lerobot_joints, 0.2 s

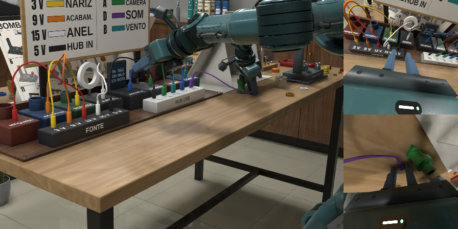R joints 93 27 -118 88 -98 90 10, 480 -233 23, -4 -47 -88, 80 -55 26, 24. L joints 95 91 -104 126 -144 37 59, 496 374 182, 86 -5 -50, -6 -100 -1, 26. Torso joints 356. Base. Camera -236 1257 385, 56 -78 -27, -81 -59 3
{"right_j1.pos": 93.3, "right_j2.pos": 27.4, "right_j3.pos": -118.0, "right_j4.pos": 88.5, "right_j5.pos": -97.9, "right_j6.pos": 89.5, "right_j7.pos": 10.1, "right_grip.pos": 22, "left_j1.pos": 95.2, "left_j2.pos": 91.4, "left_j3.pos": -104.5, "left_j4.pos": 126.3, "left_j5.pos": -144.4, "left_j6.pos": 37.5, "left_j7.pos": 59.0, "left_grip.pos": 24, "t1.pos": 356.0, "forward.pos": 0.0, "left.pos": 0.0, "turn_left.pos": 0.0}

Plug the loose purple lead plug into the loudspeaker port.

{"right_j1.pos": 92.7, "right_j2.pos": 27.7, "right_j3.pos": -118.3, "right_j4.pos": 88.3, "right_j5.pos": -98.5, "right_j6.pos": 88.9, "right_j7.pos": 9.9, "right_grip.pos": 22, "left_j1.pos": 95.2, "left_j2.pos": 91.3, "left_j3.pos": -104.5, "left_j4.pos": 126.2, "left_j5.pos": -144.4, "left_j6.pos": 37.5, "left_j7.pos": 59.1, "left_grip.pos": 24, "t1.pos": 356.0, "forward.pos": 0.0, "left.pos": 0.2, "turn_left.pos": 0.0}
